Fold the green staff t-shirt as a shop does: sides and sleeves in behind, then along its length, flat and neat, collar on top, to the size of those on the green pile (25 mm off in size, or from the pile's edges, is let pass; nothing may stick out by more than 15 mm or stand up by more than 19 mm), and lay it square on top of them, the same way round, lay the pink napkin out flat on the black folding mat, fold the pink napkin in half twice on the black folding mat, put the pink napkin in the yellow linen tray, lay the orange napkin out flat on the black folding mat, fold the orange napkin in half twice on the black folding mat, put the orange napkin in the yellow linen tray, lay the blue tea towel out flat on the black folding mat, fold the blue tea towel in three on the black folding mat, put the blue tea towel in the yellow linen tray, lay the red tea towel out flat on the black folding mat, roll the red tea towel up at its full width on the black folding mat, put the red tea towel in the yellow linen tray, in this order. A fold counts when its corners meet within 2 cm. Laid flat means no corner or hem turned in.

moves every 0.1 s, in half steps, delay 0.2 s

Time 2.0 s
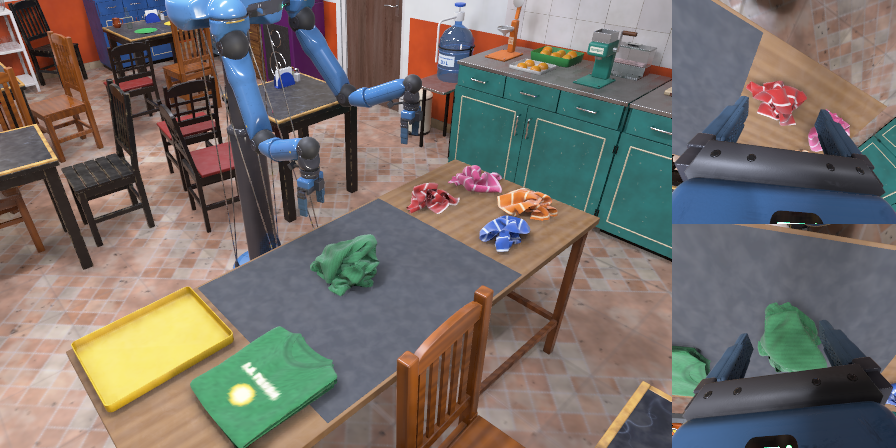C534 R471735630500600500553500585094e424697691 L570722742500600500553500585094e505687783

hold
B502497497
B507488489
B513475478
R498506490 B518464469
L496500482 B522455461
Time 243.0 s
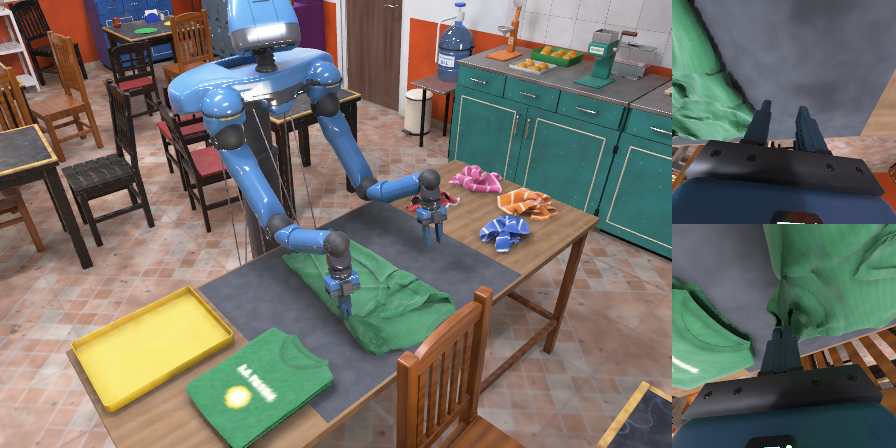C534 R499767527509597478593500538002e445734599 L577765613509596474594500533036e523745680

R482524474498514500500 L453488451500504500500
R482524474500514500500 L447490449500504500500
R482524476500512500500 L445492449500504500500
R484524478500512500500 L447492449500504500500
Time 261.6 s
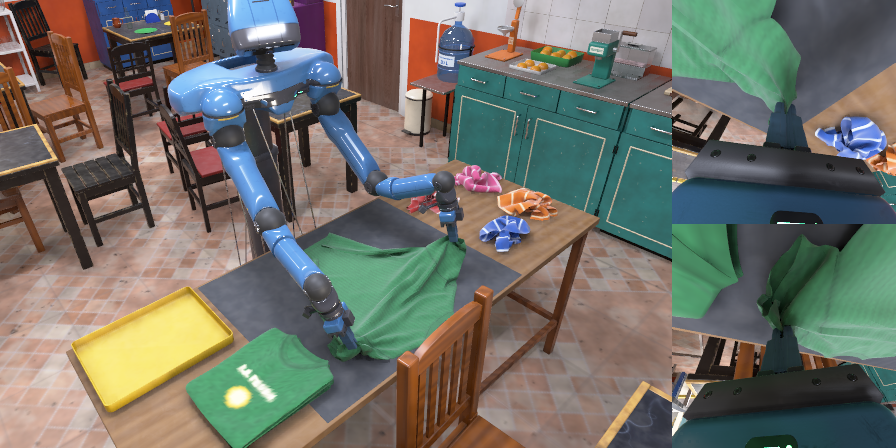C534 R503777506540591491521500598003e441716581 L597765616522597492534500594003e530736674

R498500500500494500500 L518530524500482500500
R498500500 L512520516500482500500
R498500500500498500500 L506508506
L502502502
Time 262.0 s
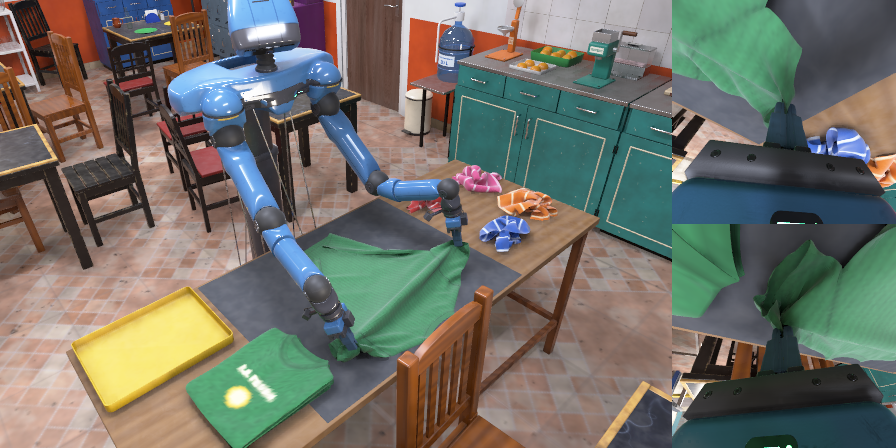C534 R503778506540591493517500598003e441715580 L603774623523597495521500598003e531737677

R500500500
R500500500
L500498502500498500500
hold
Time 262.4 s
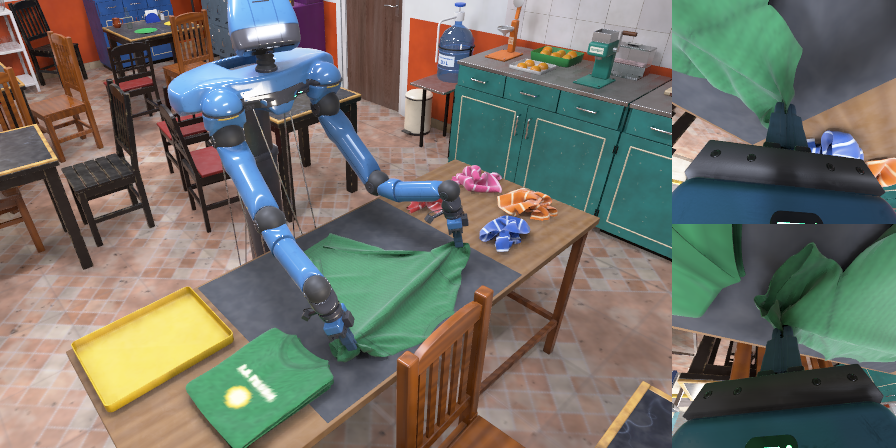C534 R503778506540591493517500599003e441714579 L603775624524597496517500599003e531738678

hold
L500500500
hold
R498504502 L500506502
R496510502500498502500 L498514506500500502500
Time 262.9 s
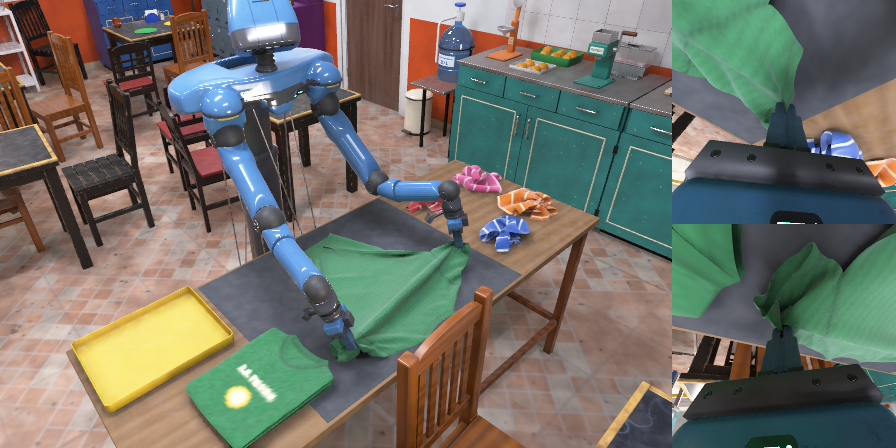C534 R503778506540591493517500599003e441714579 L603775624524597496516500599003e531738678

R494518502500498504500 L498524512
R494522502 L498530514500500502500
R494524502500500502500 L498534514502500502500
R492522500500500502500 L498536514502500502500
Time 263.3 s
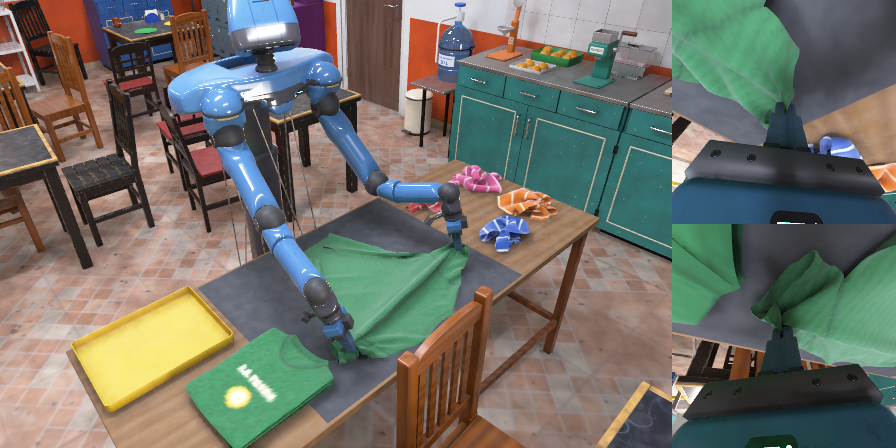C534 R503781507539592494516500599003e441713579 L603779625523597496516500599003e531738679

R492518500500500502500 L498528512500500502500
R494514502500500502500 L498518508
R496504502500500502500
L500502502
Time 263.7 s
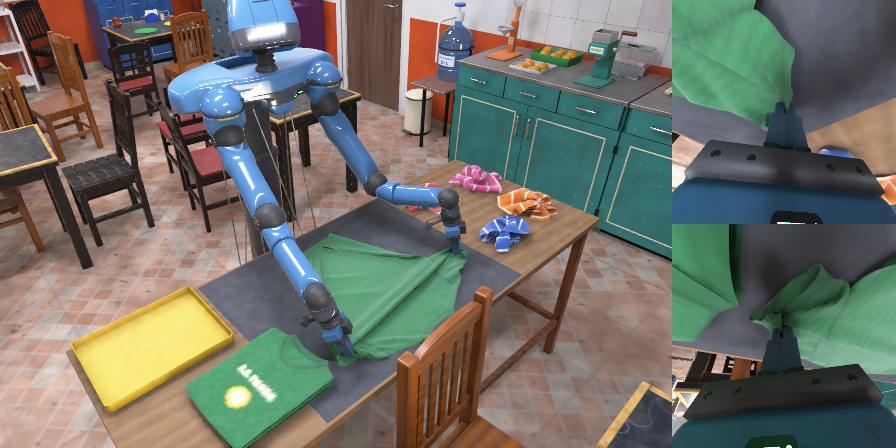C534 R501786507538592494516500599003e441710578 L603786628521598496516500599003e530741681

R498500500
hold
hold
R500500500500500500515 L500498500500500500514
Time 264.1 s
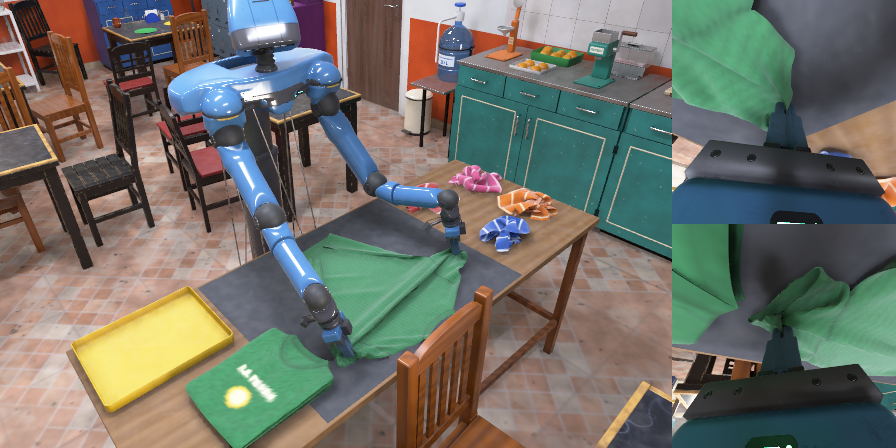C534 R501786507537593494516500599003e442710578 L603787628521598496516500599003e530741681

R500498500500500500507 L500498500500500500506
L500500502
hold
hold
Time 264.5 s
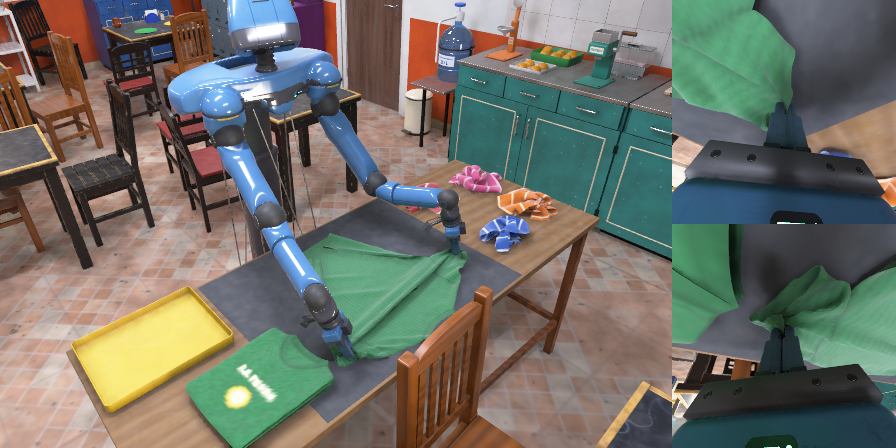C534 R501786507537593494516500599013e442709577 L603787628521598496516500599007e530741681

R500500502500500500496
hold
hold
R500498498498500500510 L500498500500500500510
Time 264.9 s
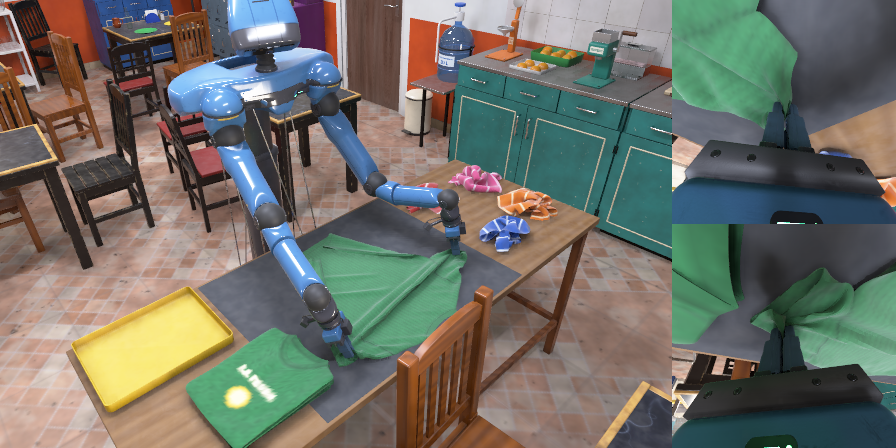C534 R501787507537593494516499599007e442710578 L603787628521598496516500599009e530741681

hold
hold
hold
hold
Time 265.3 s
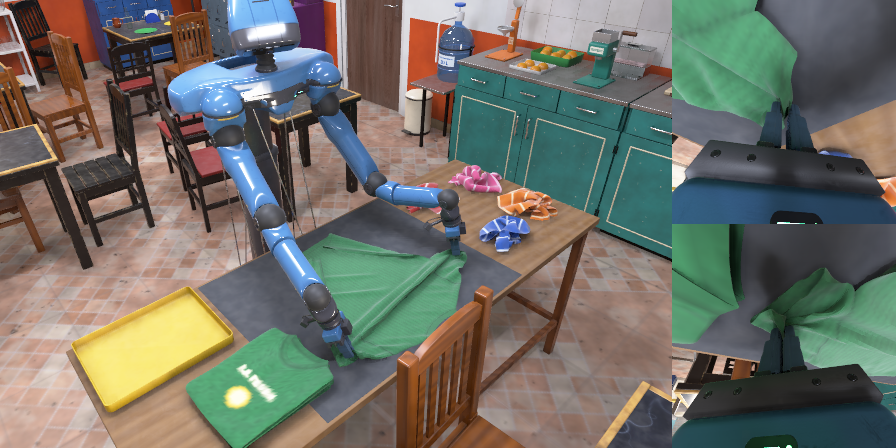C534 R501786507537593494516500599007e441711578 L603787628521598496516500599019e530741681

hold
R500500502500500500509 L498500500500500500509
hold
R500496500 L500496500
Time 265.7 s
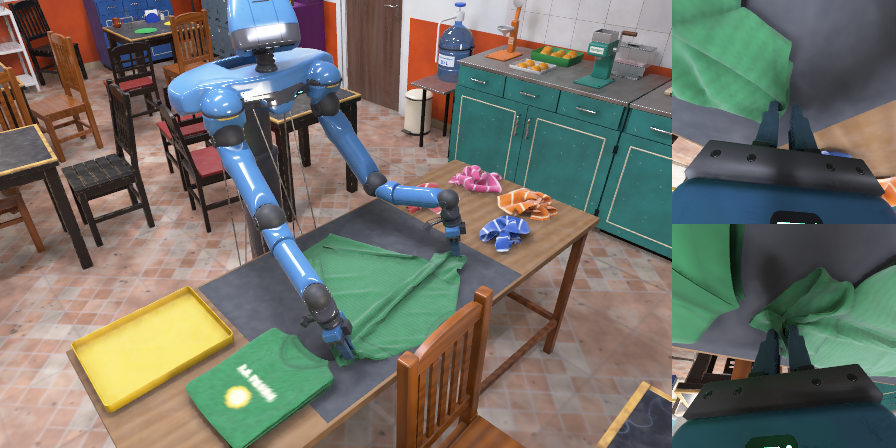C534 R501786507537593494516500599024e441711578 L603787628521598496516500599026e530741681

R498474498500500498500 L502474502
R498452496500500496500 L502452506500500496500
R496444498500500496500 L502442506
R494446500500500496500 L502444504500500496500
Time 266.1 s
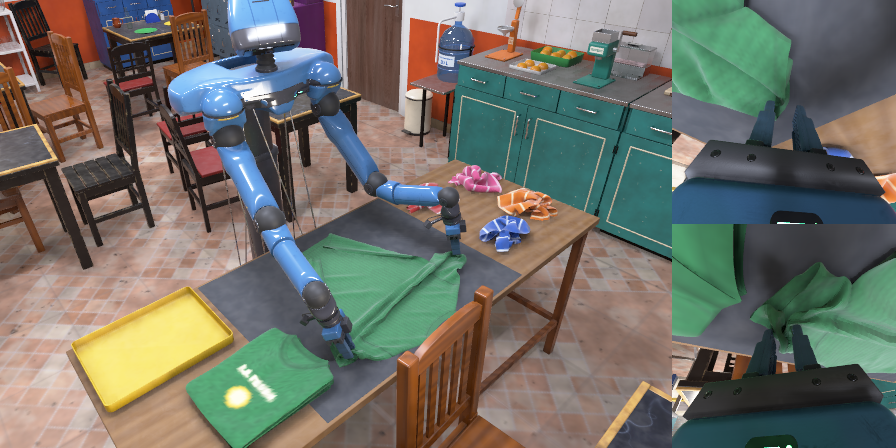C534 R501783507538592494516500599026e441713579 L603783628521598496516500599028e530741681

R496468500 L502464502
hold
hold
hold
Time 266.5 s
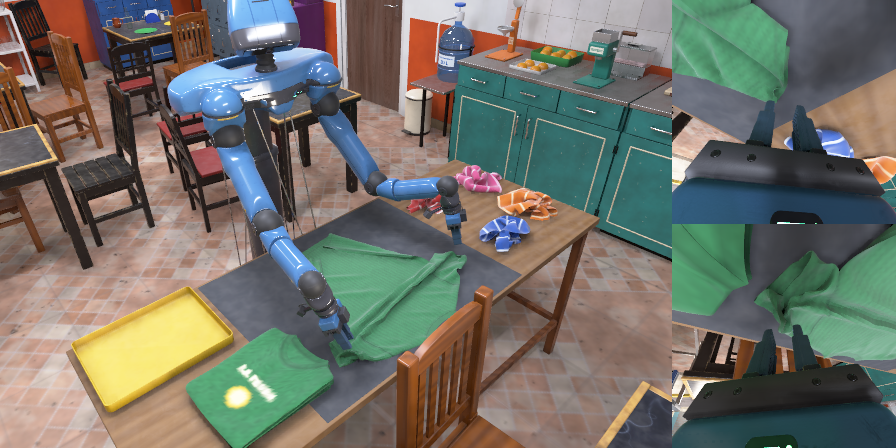C534 R500774506540591494516500599026e439718581 L603774629524597496516500599028e531740680

R500498500 L500498500
R498490500e500494502 L500490500e500494500
R498478502e498482502 L500478502e500480502
R498466502e500466502 L500466502e498466502
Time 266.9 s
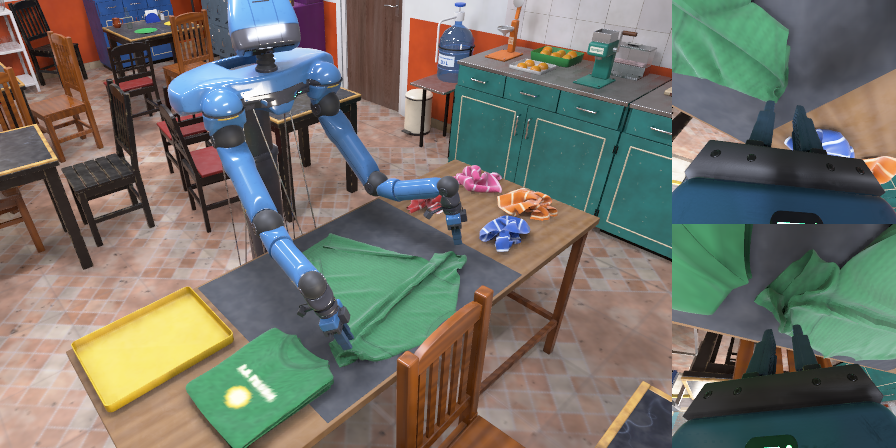C534 R500774506540591494516500599026e439718580 L603774629524597497516500599028e531740680

R500454500e500458500 L498456502e500458500
R500446500e500460500 L498446500e502458498
R500452500e500464500 L500452500e502460498
R500462500e500464500 L500462500e500462500
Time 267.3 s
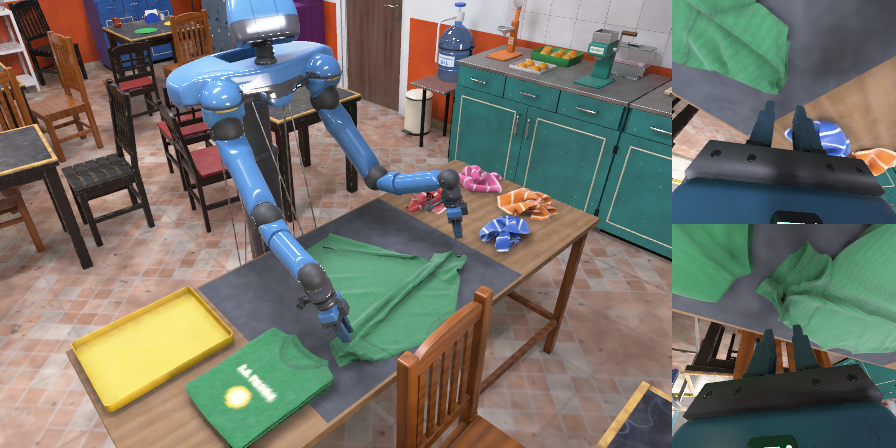C534 R500765506540591494516500599026e439711581 L603765629524597496516500599028e531733680

R500466500e500464500 L500466500e498464502
R500464500e500464500 L500464500e498464502
R500464502e500464502 L500466500e498464502
R500460502e500462502 L500462500e500462502
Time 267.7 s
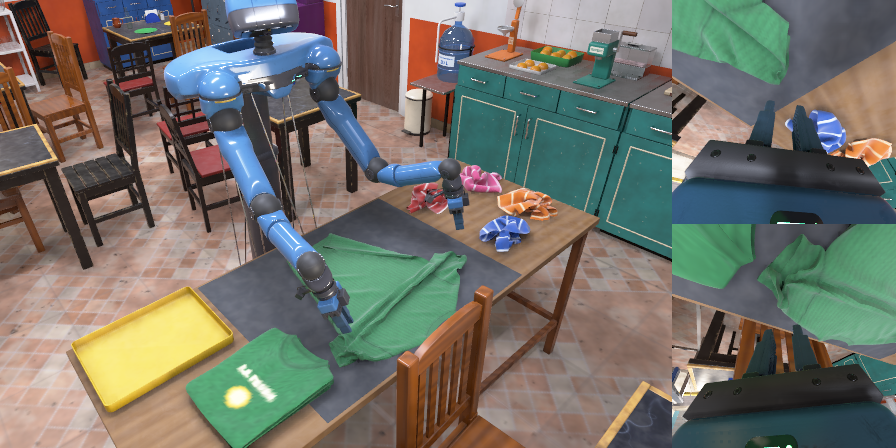C534 R500756506540591494516500599026e439703581 L603756629524597496516500599028e531725680

R500460500e500462500 L498460502e500462500
R498464500e500462500 L500462502e498464502
R498464500e500462500 L500464500e498462502
R500466500e500462500 L500466500e498462502
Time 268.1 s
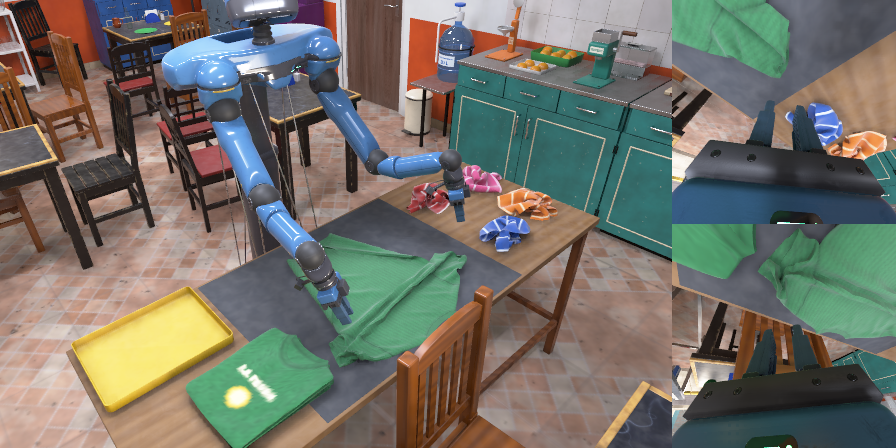C534 R500748506540591494516500599026e439695581 L603748629524597496516500599028e531716680

R500472500e500462500 L500474500e498464502
Re500478500 L500486500e498480502
Le498494502
hold
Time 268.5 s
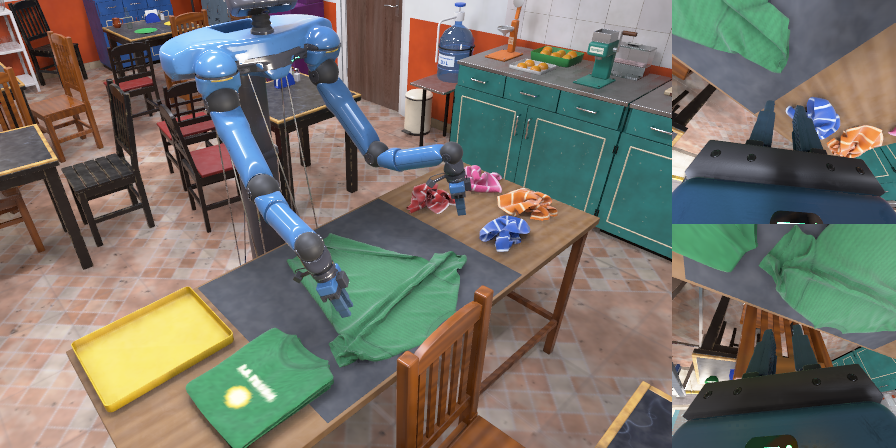C534 R500741506540591494516500599026e439686581 L603741629524597496516500599028e531708680

hold
L500498500
hold
R498498506500504502500 L494498502500506500500
